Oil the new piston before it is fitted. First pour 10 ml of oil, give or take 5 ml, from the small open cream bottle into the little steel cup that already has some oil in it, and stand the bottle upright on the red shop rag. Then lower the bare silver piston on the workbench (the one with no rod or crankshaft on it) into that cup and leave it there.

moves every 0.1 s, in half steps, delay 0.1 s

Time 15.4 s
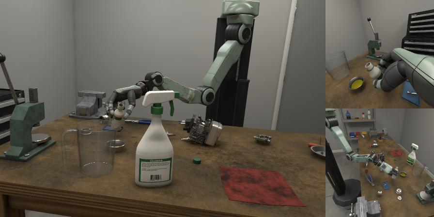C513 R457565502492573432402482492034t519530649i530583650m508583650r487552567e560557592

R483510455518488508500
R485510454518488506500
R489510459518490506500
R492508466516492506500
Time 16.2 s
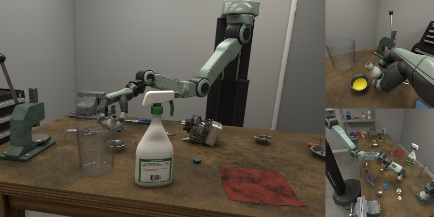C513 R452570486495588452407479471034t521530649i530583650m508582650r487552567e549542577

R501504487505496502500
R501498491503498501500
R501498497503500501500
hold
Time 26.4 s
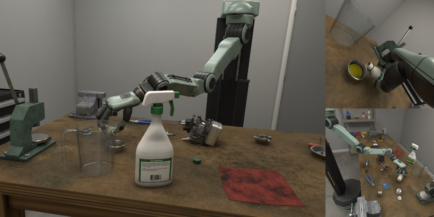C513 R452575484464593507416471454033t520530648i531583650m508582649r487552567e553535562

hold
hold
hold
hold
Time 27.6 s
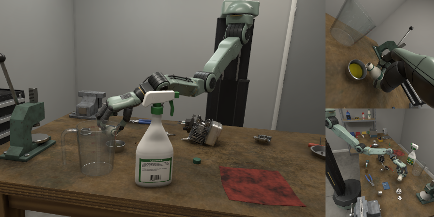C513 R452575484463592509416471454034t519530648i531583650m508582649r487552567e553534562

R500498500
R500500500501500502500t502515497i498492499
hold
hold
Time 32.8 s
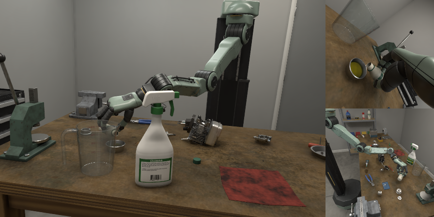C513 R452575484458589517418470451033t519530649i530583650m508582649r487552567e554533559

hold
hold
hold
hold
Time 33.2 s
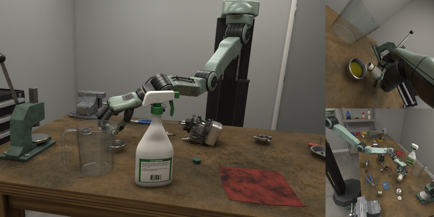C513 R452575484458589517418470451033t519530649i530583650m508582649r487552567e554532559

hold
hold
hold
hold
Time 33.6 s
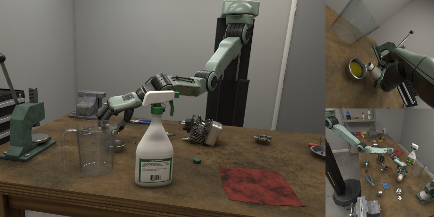C513 R452574484458589517418470451033t519530649i530583650m508582649r487552567e554532559

R503498497t502515497
R504498494503500501500
hold
R501498497503500501500
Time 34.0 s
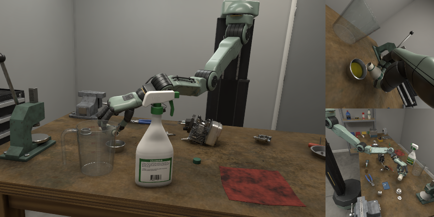C513 R453574483457589518418471451033t519530649i530583650m508582649r487552567e554532559

R500498500503500503500
R500498500
hold
hold
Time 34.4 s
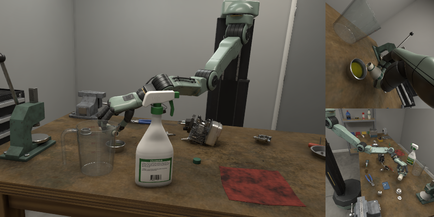C513 R453574483456588519418470450033t519530649i530583650m508582649r487552567e555531558

hold
hold
hold
hold
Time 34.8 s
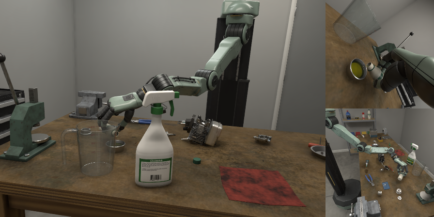C513 R453574483456588519418470450033t519530649i530583650m508582649r487552567e555531558

hold
hold
hold
hold
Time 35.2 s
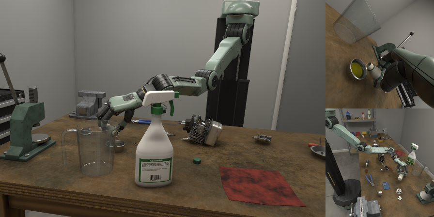C513 R453574483456588519418470450033t519530649i530583650m508582649r487552567e555531558

hold
hold
hold
hold
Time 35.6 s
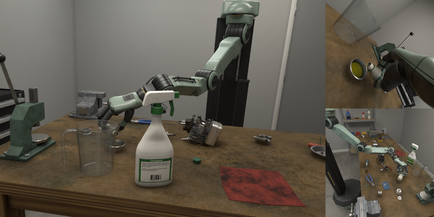C513 R453574483456588519418470450033t519530649i530583650m508582649r487552567e555531558

hold
hold
hold
hold
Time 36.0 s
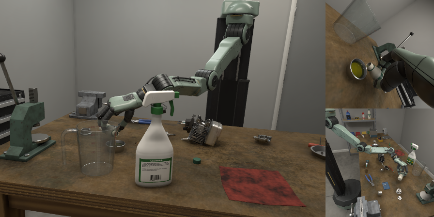C513 R453574483456588519418470450033t519530649i530583650m508582649r487552567e555531558

hold
hold
hold
hold
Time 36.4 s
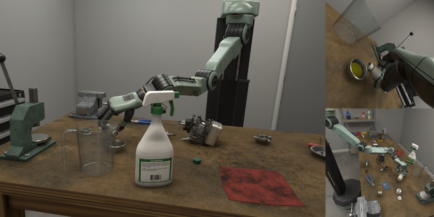C513 R453574483456588519418470450033t519530649i530583650m508582649r487552567e555531558

hold
hold
hold
hold
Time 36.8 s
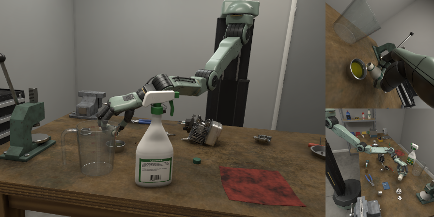C513 R453574483456588519418470450033t519530649i530583650m508582649r487552567e555531558

hold
hold
hold
hold
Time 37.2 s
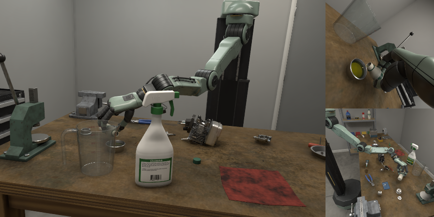C513 R453574483456588519418470450033t519530649i530583650m508582649r487552567e555531558

hold
hold
Rt503515496i500492499
hold
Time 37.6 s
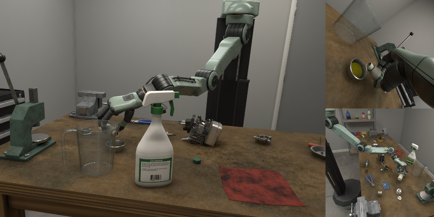C513 R453574483456588519418470450034t519530649i530583650m508582649r487552567e555531558

hold
R499500503491500495500
R496500506485500491500
R494500507483500490500
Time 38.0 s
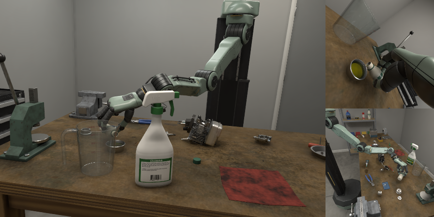C513 R453574483459590515418470452033t521530648i531584650m508582649r487552567e554532559

R498500505480500489500
R500500504482500488500
R500498504483500490500
R499496503489500494500t500514497
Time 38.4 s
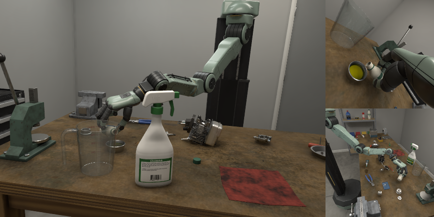C513 R452575484467594501415471456033t521530648i531584650m508582649r487552567e553535564

hold
hold
hold
hold
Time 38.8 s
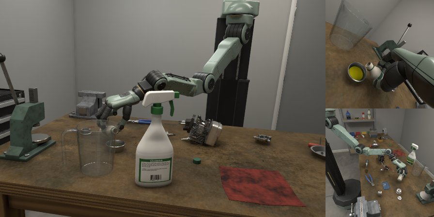C513 R452575484468595500415471457033t520530649i531583650m508582649r487552567e553536564

hold
hold
hold
hold
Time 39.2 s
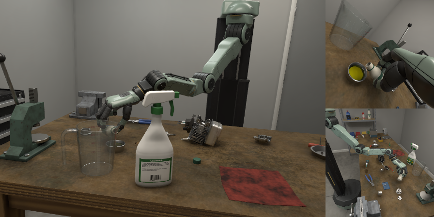C513 R452575484468595500415471457033t520530649i531583650m508582649r487552567e553536564

hold
hold
hold
hold
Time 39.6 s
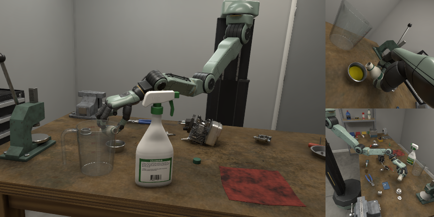C513 R452575484468595500415471457033t520530649i531583650m508582649r487552567e553536564

R502500499501500502500
R502498499503500503500
R501500497506500504500
R501500497508500503500
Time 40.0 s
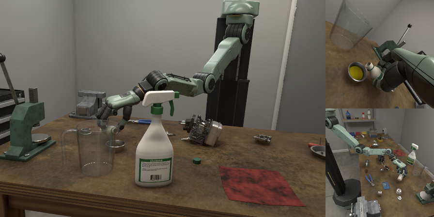C513 R452574484467594501415471456033t520530649i531583650m508582649r487552567e553536564

R502502499510500504500
R502500499511500506500
R501498497512500508500
R503496497512500508500
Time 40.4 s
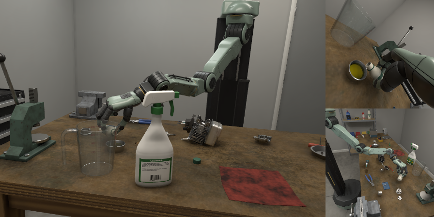C513 R452575484462592510416471453033t520530649i531583650m508582649r487552567e553534561

R505498496512500508500
R505498496512500508500
R504500498509500507500
R504498498509500505500
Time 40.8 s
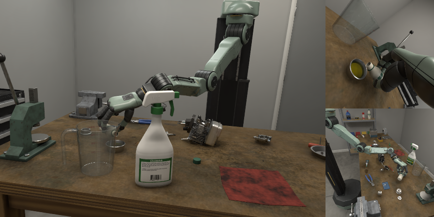C513 R453574483457589517418470451033t520530649i531583650m508582649r487552567e555532559

R502500499508500503500
R501498497
hold
R500498500
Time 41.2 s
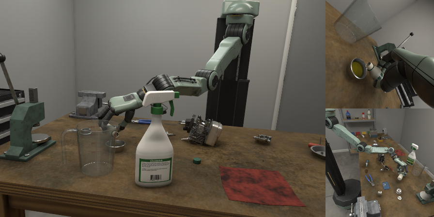C513 R453574483456587520419471450033t520530649i531583650m508582649r487552567e555531558

hold
hold
hold
Rt502515497i498491498
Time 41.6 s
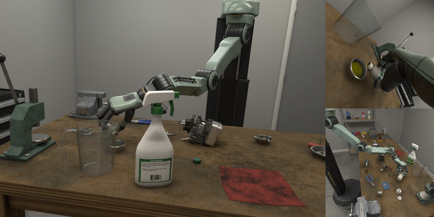C513 R453574483456587520419471450033t520530649i531583650m508582649r487552567e555531558

hold
hold
hold
hold
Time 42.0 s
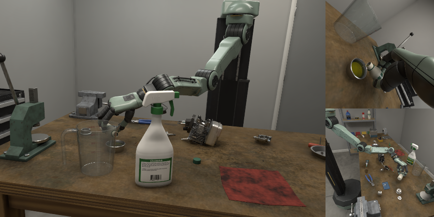C513 R453574483456587520419471450033t520530649i530583650m508582649r487552567e555531558

hold
hold
hold
hold
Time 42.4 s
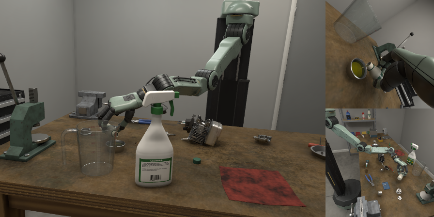C513 R453574483456587520419471450033t520530649i530583650m508582649r487552567e555531558

hold
hold
hold
Rt500514497m500495499
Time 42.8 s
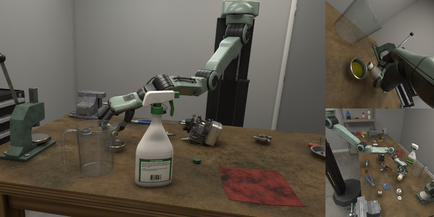C513 R453574483456587520419471450033t520530649i530583650m508582649r487552567e555531558

R500500500495500498500
R497500503486500493500
R496500506482500488500
R497500508479500487500
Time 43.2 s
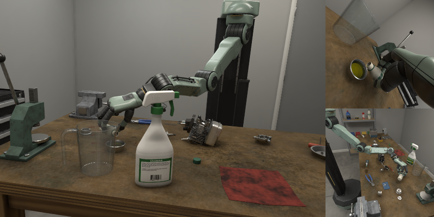C513 R453574483460591513417471452034t519530649i530583650m508582650r487552567e554533560

R497500508478500488500
R496498506480500489500
R499494503485500491500
R501496502491500495500
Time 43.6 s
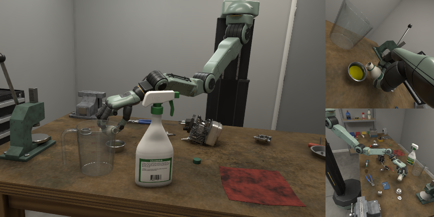C513 R452574484468595500415471457034t519530649i530583650m508582650r487552567e553536564

hold
hold
hold
hold
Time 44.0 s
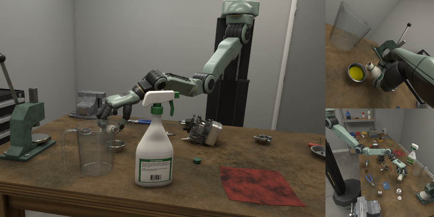C513 R452574484469595498414471457034t519530649i530583650m508582650r487552567e553536565

hold
hold
hold
hold
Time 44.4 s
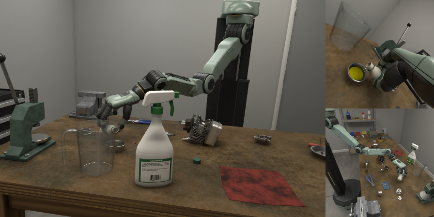C513 R452574484469595498414471457034t519530649i530583650m508582650r487552567e553536565

hold
R499498498
R498494501497500499500
R499490503495500498500
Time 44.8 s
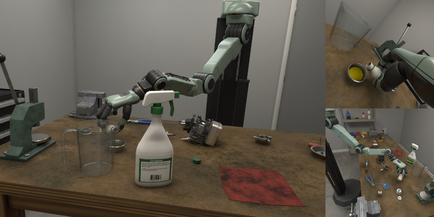C513 R452574484469595497414471457034t519530649i530583650m508582650r487552567e552536565

R502488504494502496500
R503484501491502495500
R503482501489502494500
R505480502487502495500
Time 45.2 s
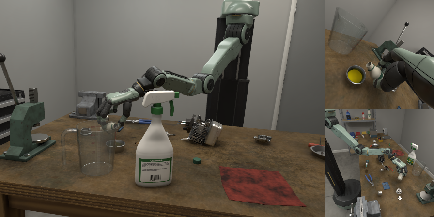C513 R453571484472596493413472460034t519530649i530583650m508582650r487552567e552537566

R506478500484504494500
R508478499484504492500
R511476500481504491500t502514496
R513476499481504491500
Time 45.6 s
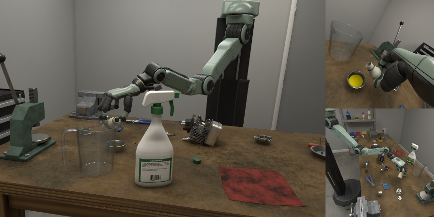C513 R455566484478595480410472467034t519530649i530583650m508582650r487552567e552539568

R519474499479502491500
R525474498478504490500
R529476497478504488500
R530476494476504489500
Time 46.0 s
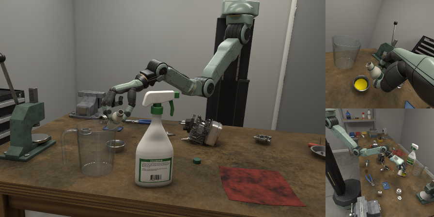C513 R460560482484592464407474474033t520530648i530583650m508582650r487552567e554543572

R534478494476504489500
R539476490476504489500
R547478487476504489500
R552482485476504489500
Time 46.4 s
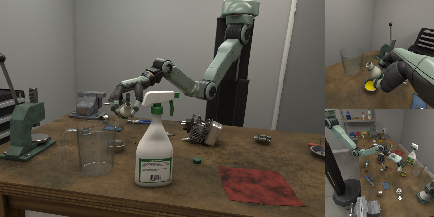C513 R469555480490585448404478482033t520530648i530583650m508582650r487552567e559548575

R556486483475504487500
R559486480475504487500
R564488477476504489500
R572488474476504489500
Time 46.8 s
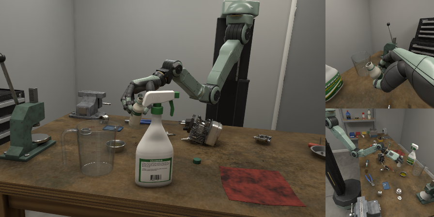C513 R480552476495576435402483488033t520530648i530583650m508582650r487552567e564552577

R573490474478504488500
R576490470478502490500
R579492467479502491500
R582492463481502491500
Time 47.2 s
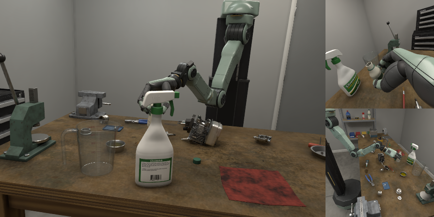C513 R500549468499562422401490494033t520530648i530583650m508582650r487552567e575558579

R585496464481502491500
R586500466481504491500
R584500467484502492500
R583502465486502493500
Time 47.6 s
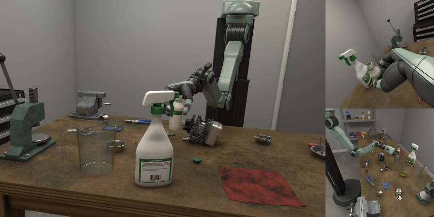C513 R518548460501551414400496497033t520530648i530583650m508582650r487552567e584561580

R583508461487502495500
R584512456490500496500
R583512454492500497500
R578510454494500496500
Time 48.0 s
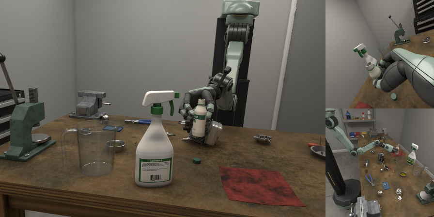C513 R537550451501544410400500499033t520530648i530583650m508582650r487552567e592562579

R574512458
R570514464
R566518466
R559520464
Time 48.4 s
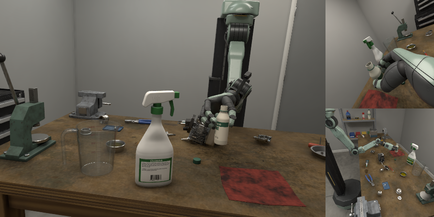C513 R552553442501542409400501499033t520530648i530583650m508582650r487552567e597561575

R551520468
R547518472
R541520474
R537522476
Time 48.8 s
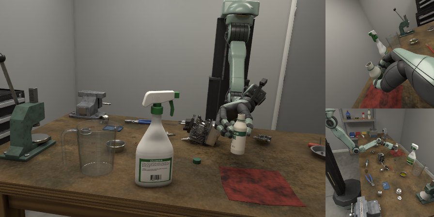C513 R563558435501542409400501499033t520530648i530583650m508582650r487552567e601559571

R532522478
R528522479
R524524484
R521524489
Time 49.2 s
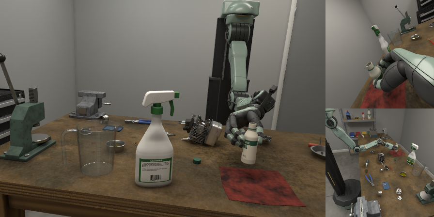C513 R569563431502543409400501499033t520530648i530583650m508582650r487552567e603558569

R518524490
R513522490
R511520491
R508518494
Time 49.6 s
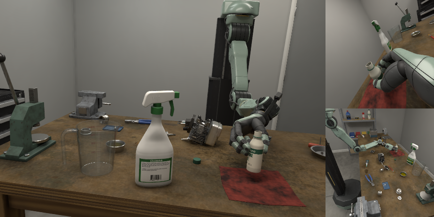C513 R573568428502542409400501499033t520530648i530583650m508582650r487552567e605557567

R506514498
R504510500
R504508498
R502506499
